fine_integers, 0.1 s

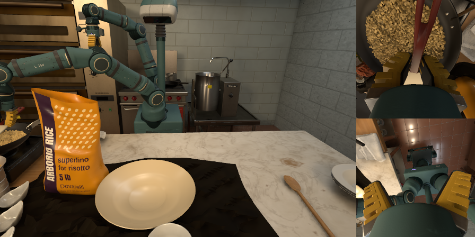R 390 48 448, 0 0 -100, 0 -100 0, 87. L 621 547 187, 22 3 -98, -97 -12 -22, 14. Camera 5 1302 490, -8 -93 -36, -100 8 2
39011,4809,44830,-31413,2,-19,8701,62063,54670,18686,-22229,19687,-2165,1397

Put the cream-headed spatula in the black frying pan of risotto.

39025,4811,44827,-31415,1,2,8699,64771,55369,16686,-22179,19628,-2170,1004
